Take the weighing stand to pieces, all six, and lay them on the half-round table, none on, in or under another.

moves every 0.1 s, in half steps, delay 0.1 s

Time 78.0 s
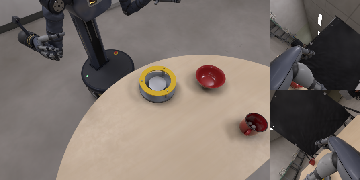C557 R415617391599493508507491401096t515488623i521606624m504606625r487607622l472604602e359691456 L537627475489487402406534506096t515512623i521394624m504394625r487393622l472396602e477695566

hold
B504500498
B515500492
B529500484
B542499477
B551499471
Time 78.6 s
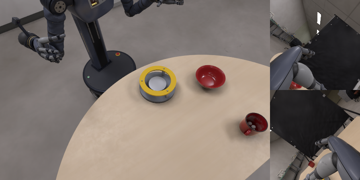C557 R417617386600493505504491401096t515488623i521606624m504606625r487607622l472604602e362691453 L541627466486486402406534508096t515512623i521394624m504394625r487393622l472396602e482695560

R500502497 B558498468
L500500497 B561498466
L500500497 B560498467
R501500498 B555498471
B547499475
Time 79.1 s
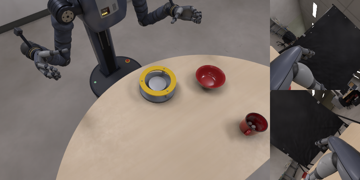C557 R422617363599493493492491401096t515488623i521606624m504606625r487607622l472604602e375691438 L556627427474487404408534520096t515512623i521394624m504394625r487393622l472396602e508695530

B536499482
R499498504 L498498506 B522500488
hold
hold
hold
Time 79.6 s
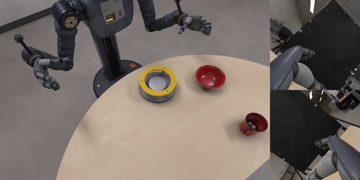C557 R424617353599493488487491401096t515488623i521606624m504606625r487607622l472604602e382691428 L560627411470487406409534525096t515512623i521394624m504394625r487393622l472396602e520695513

hold
hold
hold
hold
hold
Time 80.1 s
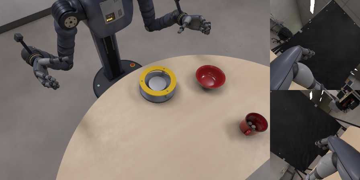C557 R424617354599493488487491401096t515488623i521606624m504606625r487607622l472604602e381691429 L560627412470487406409534524096t515512623i521394624m504394625r487393622l472396602e519695513

Li499500500m500510500r500504501
Li497500500m500534493r500524499l501512505
Li495500500m501554471r501557481l504543504
Li495500500m502547457r502558455l507562480
Lm501524463r503535451l505547456
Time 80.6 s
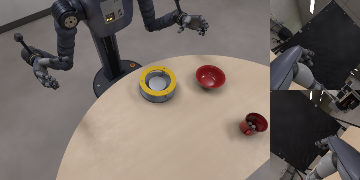C557 R424617354599493488487491401096t515488623i521606624m504606625r487607622l472604602e381691429 L560627412470487406409534524078t515512623i517395624m505443606r488440611l475428608e519695513

Lr501509470l502519458
Lm501502493l500501480
Lm501500495r500500495l501499493
Lr500499496l500499497
Rm500497500 Lm500500498l501500498
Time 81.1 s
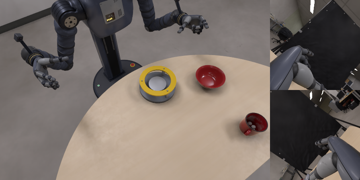C557 R424617354599493488487491401096t515488623i521606624m504606625r487607622l472604602e381691429 L560627412470487406409534524072t515512623i515395624m506456575r490460568l479461561e519695513

Ri498500500m500480498r500487501l500497502 Lr500500499l500500499
Ri496500500m501453483r500460494l502476507
Ri495500500m502445459r502440468l506444494
Rm502463455r503452451l507441464
Ri498500500m501487469r502478455l504465454
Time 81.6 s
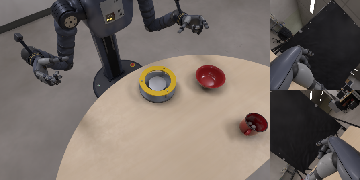C557 R424617354599493488487491401074t515488623i517605624m505549595r488550601l476558604e381691429 L560627412470487406409534524072t515512623i515395624m506456574r490460567l478461560e519695513

Rr501496477l501494469
Rl500501487
Rr500500498
R503502500499498502500t500505501i500495501 L501502498503500500500t500495502i500510502
R511510496498496506500t500510502i500490502 L502510494508502499500t500488502
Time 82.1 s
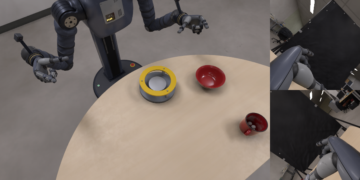C557 R424617354599493488487491401071t515488623i515605624m506544574r490540567l479539560e381691429 L560627412470487406409534524071t515512623i515395624m506456574r490460567l478461560e519695513

R522518491498492513500t500515503i500486503m500500499r500501498l500501498 L503520490515504496500t500491501
R534530485497486520500t500505500i500495500m501500500r500501499l500500499 L502532484524504495500t500491502i501513501m500500499r500500498l501500499
R546542482495482526500t500502500i500497500 L500540483529506494500t500498500i500502500m499500500r500500499l501500500
R557552481494482528500t500515501i500484501m500500498r500500498l501500499 L496546482533506492500t500491501i500508501m500500499r500500499l500500499
R565556484494482528500t500499500i500501500m499500500r500500501l501500500 L492548484533508492500t500505499i500495499
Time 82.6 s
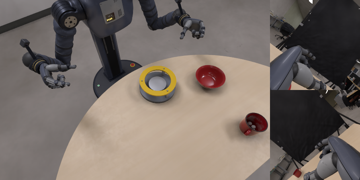C557 R433626351600509500501486401053t515500625i515592626m507544574r490540566l478539559e378690425 L560635408466506406412532534051t515499626i515410626m506456574r490460565l479461559e525694515

R573556493496482529500t500507500i500493500m500500499r500500499l500500499 L485550486533508492500t500502500i500500499m501500500r500500501l500500501
R579556502496482529500t500492499i500509499m500500501r500500501l500500501 L482550487533506492500t500493500i500509500m500500498r500499498l501500499
R582556511494482528500t500504500i500496500m500500499r500500499l500500499 L480552487535506494500t500504499i500497500m500500499r500500499l501500500
R582554517495484526500t500494499i500508499m500500501r500500501l500500501 L477552488535508494500t500504499m500500501r500500501
R582552521495484526500e507496470 L474552488533508492500t500505499m500500502l500500501
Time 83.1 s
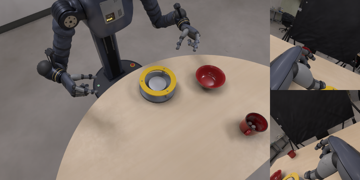C557 R453642351592535516522485404045t515505626i515587627m506544573r490540565l479539559e376687418 L555651404461537415416524549050t515499625i515411626m506456572r490460565l479461559e532691516

R582550527495482526500e512496467 L473550490533508492500
R582550531494482528500e515496461 L470548493535506494500
R579550532494482528500e520496457 L469546494536506492500
R578552529494482528500 L468542496534508491500
R578550523494482528500 L468538496533508492500
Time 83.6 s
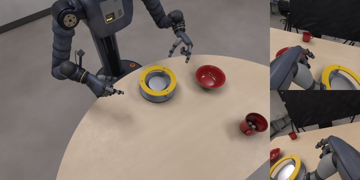C557 R475657359577557528541488410054t515500625i515594626m506544574r490540566l478539560e380686409 L548665403460564434421513560055t515501625i515406626m506456574r490460566l479461560e538689513

R575550517493482530500 L470534500532508494500
R573546510494482528500e556492442 L473526502529506494500
R567540508494482528500e561492446 L479518504521504496500
R558532506496484525500e558488453 L486510505514504498500
R542522507496488519500 L493504502508502499500
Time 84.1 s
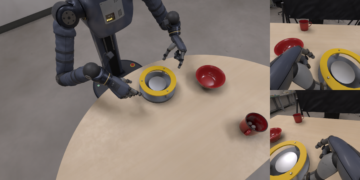C557 R493670363554577535558497419054t515500625i515594626m506544574r490540566l478539560e392684394 L541673404461580454425501566055t515501625i515406626m506456574r490460566l479461560e544688505

R526512505496492512500
R512504501498496506500 L500498500
hold
hold
R505518506 L494518498
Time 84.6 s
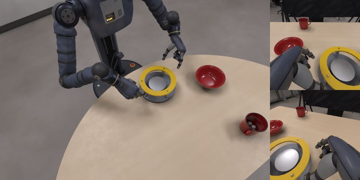C557 R498673364545581537562500422054t515500625i515594626m506544574r490540566l478539560e399681388 L540673404461581456425500566055t515501625i515406626m506456574r490460566l479461560e545687504

R510534513 L489534494
R514540515 L487538490
R513532512 L488532489
R513520512e508512516 L488520486
R513508510e514510511 L488508486
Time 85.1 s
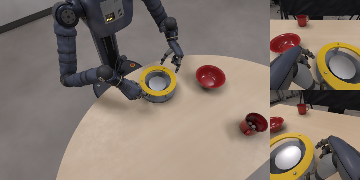C557 R501681367546581537562500422054t515500625i515594626m506544574r490540566l478539560e398684392 L538681402461581456425500566055t515501625i515406626m506456574r490460566l479461560e541689506

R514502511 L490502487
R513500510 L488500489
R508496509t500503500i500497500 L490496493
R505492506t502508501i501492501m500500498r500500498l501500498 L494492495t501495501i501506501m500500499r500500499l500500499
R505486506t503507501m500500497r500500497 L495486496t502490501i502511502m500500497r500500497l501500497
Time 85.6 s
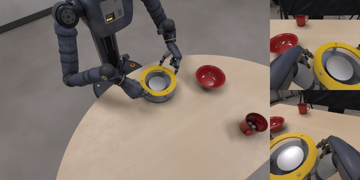C557 R503681368545581536562500422055t512500624i513595625m506544574r490540566l478539559e401685393 L536681400462581456425500566056t513501624i513404625m506456574r490460566l479461560e539690503

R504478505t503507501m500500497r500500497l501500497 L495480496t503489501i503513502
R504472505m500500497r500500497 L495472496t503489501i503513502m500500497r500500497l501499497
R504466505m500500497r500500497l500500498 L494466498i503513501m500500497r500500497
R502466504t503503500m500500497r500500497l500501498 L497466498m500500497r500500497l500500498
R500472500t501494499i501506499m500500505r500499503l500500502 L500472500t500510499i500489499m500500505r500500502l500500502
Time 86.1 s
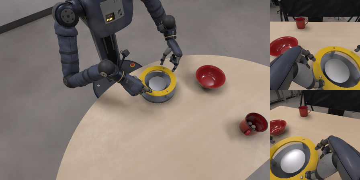C557 R503674369546581536562500422045t514506625i515588626m506544569r490540561l479539556e403684390 L535674399461581456425500566037t515490626i515418627m506456569r490460561l479460555e541689499

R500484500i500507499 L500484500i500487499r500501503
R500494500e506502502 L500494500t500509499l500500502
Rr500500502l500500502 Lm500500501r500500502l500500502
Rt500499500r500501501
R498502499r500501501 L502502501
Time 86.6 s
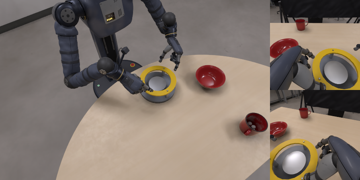C557 R503671369546581537562500422054t515500624i515594625m506544574r490539565l479539559e405683389 L535671399461581456425500566054t515500625i515406626m506456574r490461565l479460558e543688496

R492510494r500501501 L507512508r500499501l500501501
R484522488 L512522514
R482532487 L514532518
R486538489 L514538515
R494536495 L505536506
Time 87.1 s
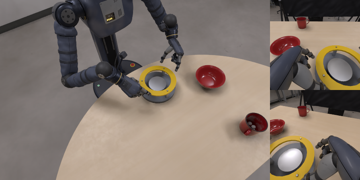C557 R500677367546581537562500422055t515499624i515594625m506544574r490540566l479539559e401683390 L538677402461581456425500566054t515500625i515406626m506456574r490460566l478461560e542689502

R503528502e497512518 L497526498
R510516507 L492514491
R513506510 L490506487
R514500511 L488500486
R514500511 L488500486
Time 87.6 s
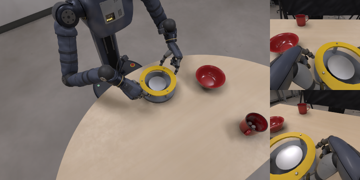C557 R502682368546581537562500422055t515499624i515594625m506544574r490540566l479539559e400685393 L537682401461581456425500566054t515500625i515406625m506456574r490460566l478461560e539690505

R510498510 L492500491
R507500508
Ri503498501 Lt503500500i502502501
Rt504501501 L492500497t504500500i503503501
Rt505501501i504497501
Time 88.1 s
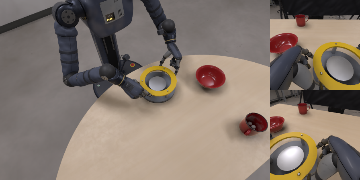C557 R503682368546581536562500421056t512499624i513596625m506544574r490540566l479539559e401685393 L536681400462581456424500566056t512501624i513404625m506456574r490460566l478461560e539690503

R505498506i504496501 Lt505499500
R505496506t506502501 L494496495i503504501
R505494506i504496501 L494494495t506499501i504504501
R505492506t506502500 L492492497i504505501
R504490508i504496501 L492490497t507498501i505505501
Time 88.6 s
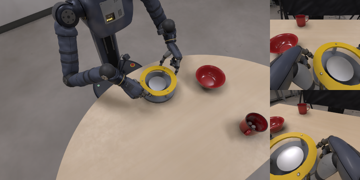C557 R503681368545581536562500421056t513498625i514595625m506544574r490540566l479539559e401685393 L536681400462581456424500565056t513502624i514404625m506456574r490460566l478461560e539690503

R504488508t507503500 L492486497
R507486508 L492484497
R507484508t507503501i504495501 L491482496t506497500i504505501
R506478509 L491478496
R504472508e515498494 L491474496
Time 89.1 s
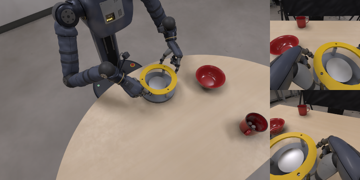C557 R503677368546582536562500421056t514498624i515595625m506544574r490540566l479539559e402684391 L536677400462581456424500565056t514502624i515404625m506456574r490460566l478461560e540690501

R506472509t507504501i504495501 L491472496t506497501
R507474510t507504501 L491474496i503506501
R506484509i503494502 L491484496i503507501
R506494509t507505501 L491494496t507496501
Li503507502
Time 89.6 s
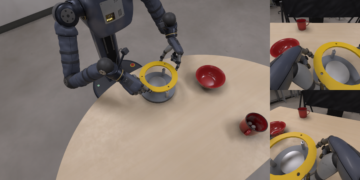C557 R503672368546581536562500421056t514498624i515596625m506544574r490540566l479539559e405683389 L536672400462581456424500565056t514502624i515405625m506456574r490460566l478461560e542688496

hold
R507500508t508505501i503493501 L493500492
R510502493501502498500 L501502476497508500500t507496501
R514504475501506498500i503492501 L509504454499512502500i503508502
R521502456501508498500 L517502430499512502500
R526498439501508498500e529490482 L521498416499510502500i503508501
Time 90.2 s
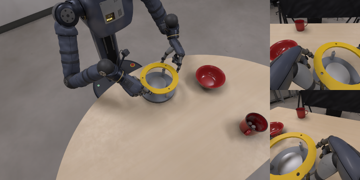C557 R503672365547581535559500420056t515498624i515595626m506544574r490540566l479539559e405682388 L538672396460581457427500568056t515501625i515405626m506456574r490460566l478461560e543688493

R527496430501506498500t507506500e536486479 L521494408499510502500
R530496427501504498500e535484477 L521494406497510500500t507495500
R530498427500506497500 L523496407497508500500i503508501
R531502428500506497500i503493501 L521502408496508502500
R531506428500506497500t506506501 L520504407495508504500t505494501
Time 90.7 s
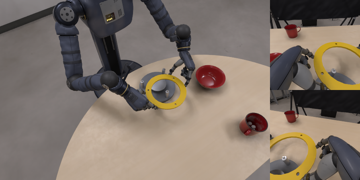C557 R509672345549581532554500416056t516499624i515595625m506544574r490540566l479539559e412678381 L546672373457581461432500573056t516502624i515406625m506456574r490460566l478461560e547681476

R530510427501506496500e538480483 L520510407495506504500e514462445
R531518428502506494500e540484487 L520518410495506504500e520456450
R531526433501506496500e536484489 L521526413495508504500t505494501e521454453
R529538439501506496500t506507501i503492500e532488491 L517538418495508504500t504494501e512458454
R525550446501506496500e530494497 L514548425495508504500
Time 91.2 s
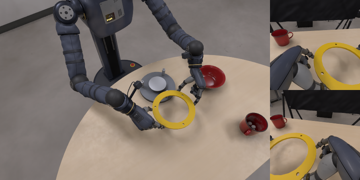C557 R515676324552580530549500413056t516498624i515595625m506544574r490540566l479539559e420672376 L554676350452579461437500577055t516501624i515406625m506456574r490460566l478461560e552670461

R522562461501506496500i502492501e524502505 L509560442498508503500t504493501
R518566476500506497500t505507502e516508512 L504566455499506502500
R512562491501506498500t505508502e511512516 L499560472497504500500
R510552500 L495550484497504500500t504494501
R509540504t505508501 L492536491i503509501
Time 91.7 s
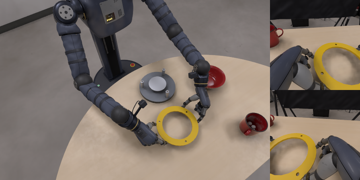C557 R518691313555579528544501410056t516498625i515594625m506544574r490540566l479539559e425672377 L558692337449578463441500581055t515501624i515405625m506456574r490460566l478461560e549665452

R508528506498500499500 L489524494
R508514506i502493502 L488512496
hold
hold
Rt505508500
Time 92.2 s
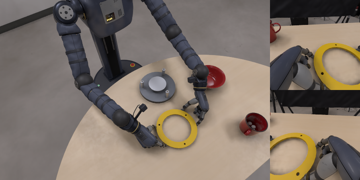C557 R518698312556579527543500410055t515499625i515595626m506544574r490540566l479539559e425674378 L559698336449578463441500581055t515501625i515405625m506456574r490460566l478461560e548665451

R508498506t505504501i502495502 L490500497t504497501i503506502
R502498504 L496500499i503505502
R497496500t505503501i502495501 L502498504t503498501
R490494497t505502500 L508496509i502505501
R483494492t503502500i501497500 L513494512t501498500i501503501
R486496495t501500500i500501500 L510496510t499500500
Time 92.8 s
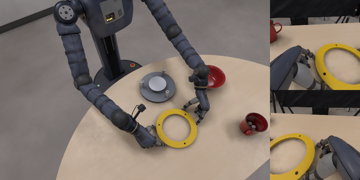C557 R516697312556578527543500410052t519501625i517591627m506544574r490540566l479539559e424674378 L560697337449578463442500581052t518500625i518409627m506456574r490460566l478461560e548665452

R494498498t497496500i499505499 Lt497503499i498495499
Rt496496500i498505499 Lt497504499i497495498
Rt496497499 Li498495498
R500496500t498502499i499498499 L502496501t499497500i499501500
R500480503t499510500i500490500 L499478504t500488500i500511500
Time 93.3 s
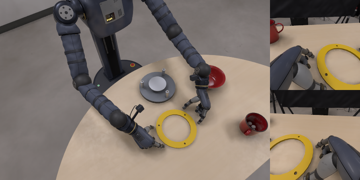C557 R515697311556578527543500410058t516497625i515596626m506544574r490540566l479539559e423674378 L561697338449577463442500581058t515503624i515404625m506456574r490460566l478461560e549666453

R503462510t500512500i500489500 L499460514t500488500i500512500
R508456539501498498500t500512500i500489500e496510509 L496452545499496502500t500489500i500510500
R517456568502498497500t500510500i500490500e496522522 L493454575499492502500t500489500i500511500
R521456586502496497500t500499500i500500499e495526526 L492456594499490502500t500497500i500505500
R521454588501496496500t501509499i501491499m500500499r500500499l500500499 L490456600498492503500t501485498i502516498m500500497r500500498l501499498
